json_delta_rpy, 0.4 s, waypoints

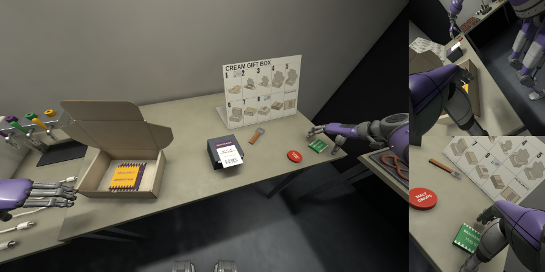R 530 -529 27, 2 1 -100, 84 53 2, 96, tips 15 -9 124, 21 102 125, 4 103 125, -12 103 122. L 239 418 133, 0 0 -100, -26 97 0, 96, tips 15 22 117, 21 -116 118, 4 -117 119, -12 -118 116. Base. Head 0 50. Camera 159 0 521, 64 0 -76, 0 -100 0

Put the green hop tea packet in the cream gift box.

{"right": {"position": {"x": 0.8, "y": -0.7, "z": -13.3}, "rotation": {"roll": -0.2, "pitch": 0.0, "yaw": 0.0}, "grip": 0.76, "thumb": {"thumb_x": 0.1, "thumb_y": 15.7, "thumb_z": 1.3}, "index": {"index_x": 0.0, "index_y": -11.0, "index_z": 0.1}, "middle": {"middle_x": 0.0, "middle_y": -11.5, "middle_z": 0.0}, "ring": {"ring_x": 0.0, "ring_y": -14.5, "ring_z": -0.1}}, "left": {"position": {"x": 0.1, "y": 0.0, "z": 0.1}, "thumb": {"thumb_x": 0.0, "thumb_y": 0.2, "thumb_z": -0.1}, "index": {"index_x": 0.0, "index_y": 0.1, "index_z": 0.0}}, "base": {"forward": 0.0, "left": -0.1, "turn_left": 0.0}, "head": {"pan": 0.1, "tilt": 0.0}}
